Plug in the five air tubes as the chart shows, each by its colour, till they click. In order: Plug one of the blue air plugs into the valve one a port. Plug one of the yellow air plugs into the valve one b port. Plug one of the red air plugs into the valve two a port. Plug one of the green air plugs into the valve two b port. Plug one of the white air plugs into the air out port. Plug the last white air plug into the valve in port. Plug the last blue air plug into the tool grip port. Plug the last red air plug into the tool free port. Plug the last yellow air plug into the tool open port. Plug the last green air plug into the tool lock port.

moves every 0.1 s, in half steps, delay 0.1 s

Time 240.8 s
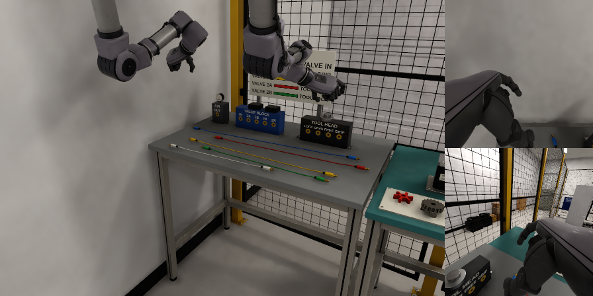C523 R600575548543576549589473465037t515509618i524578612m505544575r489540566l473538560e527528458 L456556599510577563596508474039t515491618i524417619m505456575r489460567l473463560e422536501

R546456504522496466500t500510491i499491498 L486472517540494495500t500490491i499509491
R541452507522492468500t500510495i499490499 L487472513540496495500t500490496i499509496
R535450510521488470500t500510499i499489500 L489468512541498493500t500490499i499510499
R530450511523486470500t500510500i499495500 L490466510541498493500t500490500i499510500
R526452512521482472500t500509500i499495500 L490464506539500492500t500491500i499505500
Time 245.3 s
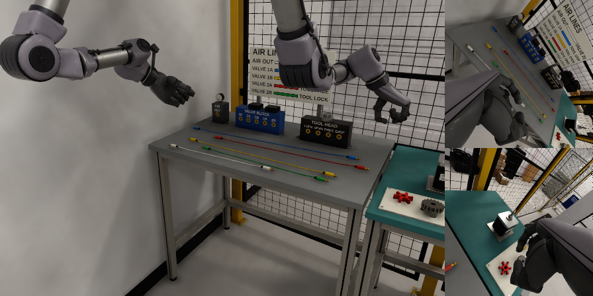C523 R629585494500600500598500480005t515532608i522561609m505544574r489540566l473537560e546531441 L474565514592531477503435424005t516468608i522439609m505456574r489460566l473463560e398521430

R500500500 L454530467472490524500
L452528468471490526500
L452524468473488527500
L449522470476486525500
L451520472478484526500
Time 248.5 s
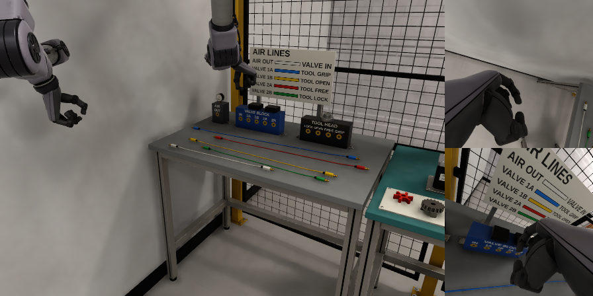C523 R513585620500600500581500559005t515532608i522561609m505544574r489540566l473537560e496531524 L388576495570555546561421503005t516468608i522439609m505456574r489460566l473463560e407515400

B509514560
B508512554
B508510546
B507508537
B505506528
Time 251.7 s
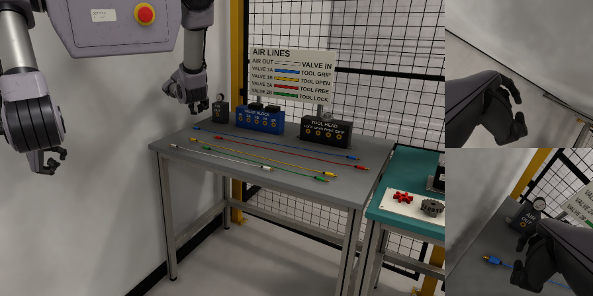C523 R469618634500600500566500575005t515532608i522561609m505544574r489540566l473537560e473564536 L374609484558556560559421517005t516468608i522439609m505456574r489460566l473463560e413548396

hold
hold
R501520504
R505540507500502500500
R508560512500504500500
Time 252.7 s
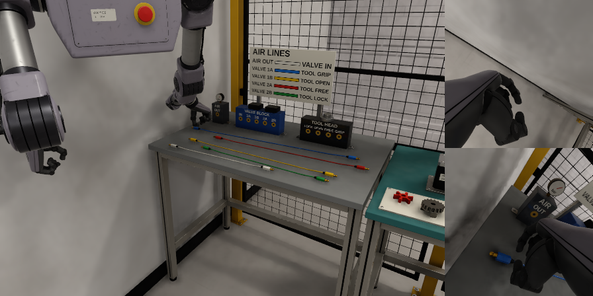C523 R471636637500600500568500573005t515532608i522561609m505544574r489540566l473537560e469558545 L374609484558556560559421517005t516468608i522439609m505456574r489460566l473463560e413548397

R500520500
hold
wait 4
R502502500
hold
hold
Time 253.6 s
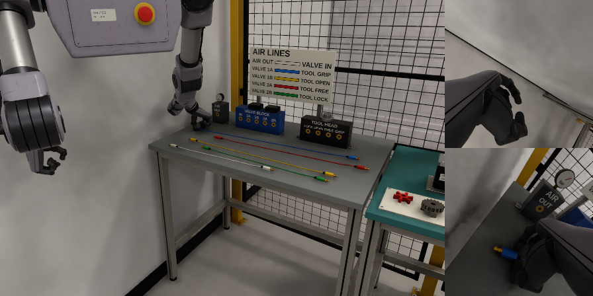C523 R471640637500600500568500573005t515532608i522561609m505544574r489540566l473537560e468557546 L374609484558556560559421517005t516468608i522439609m505456574r489460566l473463560e413548396

hold
Rt500503500i500497500
Rt500504500i499496500
Ri499495500
Rt500503500i499496500
R498502500i499496500
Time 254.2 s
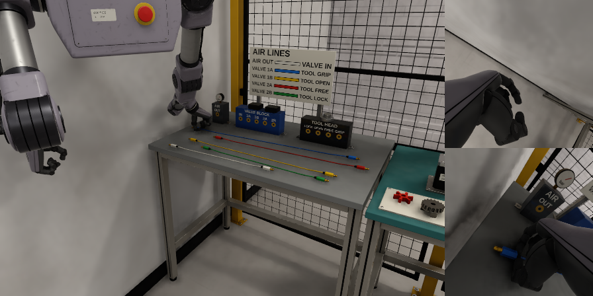C523 R471640637500600500568500573000t515536608i522556609m505544574r489540566l473537560e468557546 L374609484558556560559421517005t516468608i522439609m505456574r489460566l473463560e413548397

Rt500500501i500501500
Rt501502498i500497498m500500499r500500499l500500499
R498502498t501506497i499493496m500500497r500500497l500500497
Rt502509495i499490494
Rt501510496i499490495m500500497r500500497l500500497
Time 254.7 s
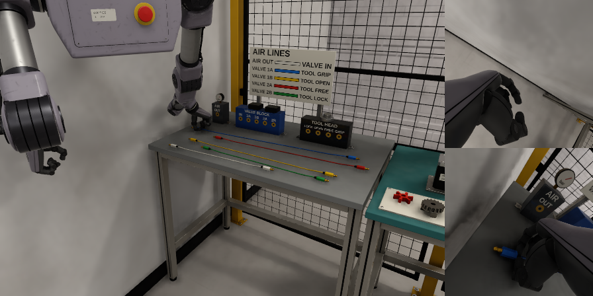C523 R471640637500600500568500573000t515537607i521554608m505544572r489540564l473538558e468557546 L374609484558556560559421517005t516468608i522439609m505456574r489460566l473463560e413548396

R500488500t502510496m500500497r500500497l500500498
R500466500m500500497l500500498
R505450497500506502500t503510495i499490494m500500497r500500497l500500498
R516442491497516503500m500500497l500501498
R526448483493524505500m500500497r500501497l500501498
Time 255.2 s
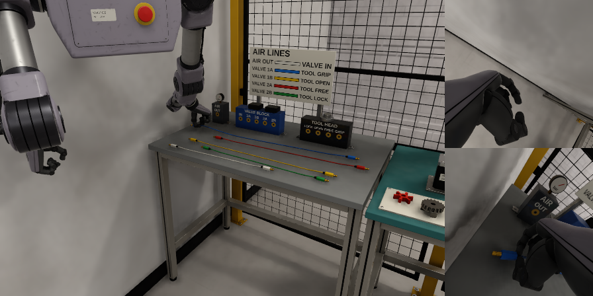C523 R471633636499600500571501571000t514538607i521553608m505544568r489540560l473538554e471560542 L374609484558556560559421517005t516468608i522439609m505456574r489460566l473463560e413548396

R534466479490530506500
R536484476490534508500m500500497r500501498l500501498
R538492476490536508500
R538494476492536508500
R536494477492536508500m500501499r500502499l500501499
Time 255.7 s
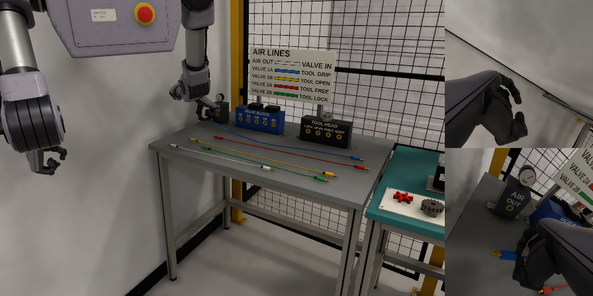C523 R480626630492599494587510547000t514538607i521553608m505544563r488541557l472539551e477561541 L374609484558555560559421517005t516468608i522439609m505456574r489460566l473463560e413548396

R538496476491536510500
R538496476493534511500
R539496474495534511500
R536496476495536511500
R538494476495536511500
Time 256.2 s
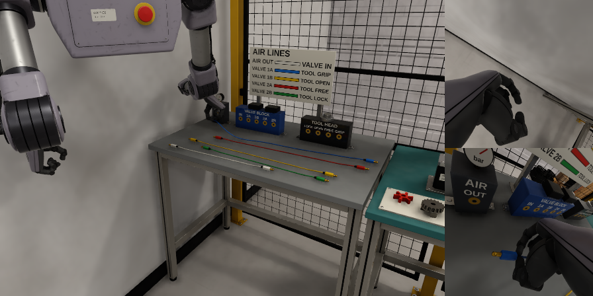C523 R489625624480598494596521517000t514538607i521553608m505545563r488543556l472540551e485561541 L374609484558555560559421517005t516468608i522439609m505456574r489460566l473463560e413548396

R538494476495536511500
R539496474497536512500
R538498476497534512500
R540502476499534512500
R541508474499534512500
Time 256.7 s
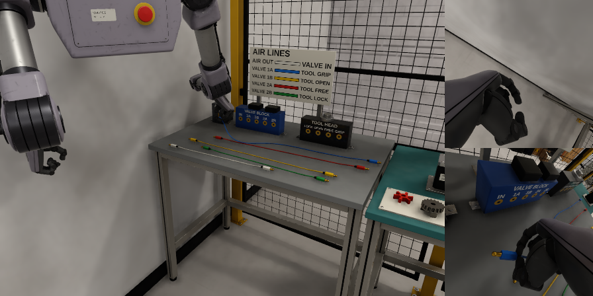C523 R499624618468595500594531485000t514538607i521553608m505545563r488543556l472540551e498561539 L374609484558555560559421517005t516468608i522439609m505456574r489460566l473463560e413548396

R537514474499530512500
R531516480500524508500
R519512488501516506500
R507506495
hold
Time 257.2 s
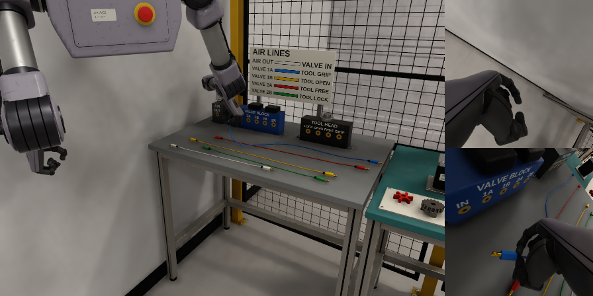C523 R506627613462592508585538465000t514538607i521553608m505545563r488543556l472540551e507560536 L374609484558556560559421517005t516468608i522439609m505456574r489460566l473463560e413548396

hold
hold
hold
R511504498502510509500
R521506499504520517500
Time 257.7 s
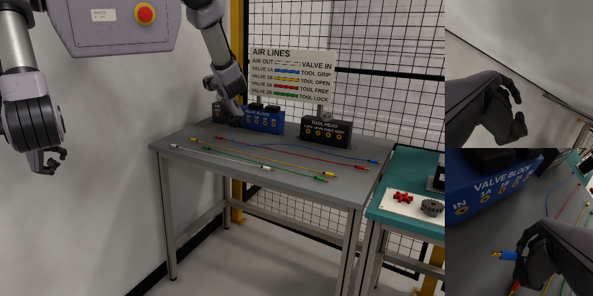C523 R506627613460591509584541463000t514538607i521553608m505545563r488543556l472540551e508559536 L374609484558556560559421517005t516468608i522439609m505456574r489460566l473463560e413548396

R529506498505526522500
R525506500503526521500
R522506501503526521500
R522506503505526524500
R521504505505526524500
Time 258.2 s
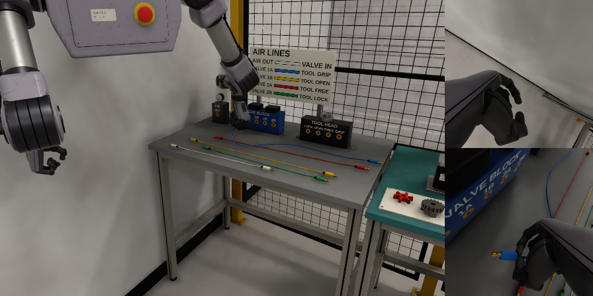C523 R512629614447581524563557448000t514538607i521553608m505545563r488543556l472540551e519555535 L374609484558555560559421517005t516468608i522439609m505456574r489460566l473463560e413548396

R519502504505526524500
R517502508505526522500
R517502508503526521500
R514502511503526521500
R513500513505526522500
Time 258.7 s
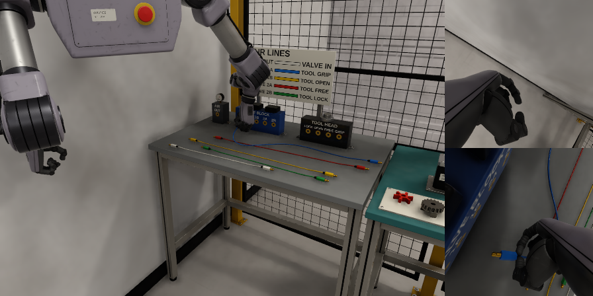C523 R516629617439568541536569438000t514538607i521553608m505545563r488543556l472540551e527550535 L374609484558555560559421517005t516468608i522439609m505456574r489460566l473463560e413548396

R509498514505526522500
R507498514503524521500
R504498511503514513500
hold
R500500500
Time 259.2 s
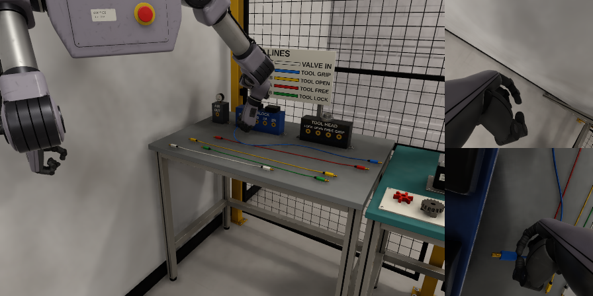C523 R518628620438558553516575436000t514538607i521553608m505545563r488543556l472540551e530547536 L374609484558556560559421517005t516468608i522439609m505456574r489460566l473463560e413548396

R500500498500500500500
hold
R500500500
R502502502
R506502510500498500500
R512500517502494500500
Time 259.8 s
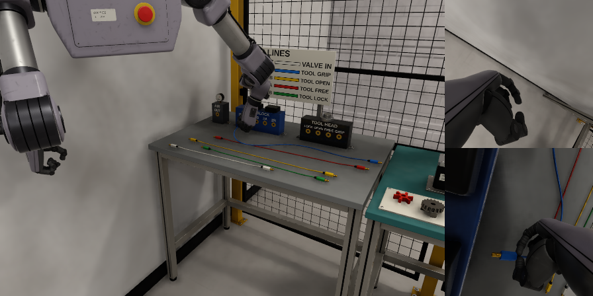C523 R518628620438558553516575436000t514538607i521553608m505545563r488543556l472540551e529547537 L374609484558556560559421517005t516468608i522439609m505456574r489460566l473463560e413548396

R514500520
R512500519500498498500
R509502514
R508500512
R508500510
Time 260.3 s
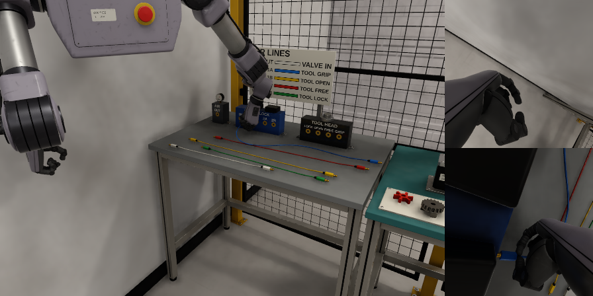C523 R521628625437558551518575437000t514538607i521553608m505545563r488543556l472540551e524546544 L374609484558556560559421517005t516468608i522439609m505456574r489460566l473463560e413548397

R506500510
R505500507
R505498507
R506498508505496495500
R506498510510492490500
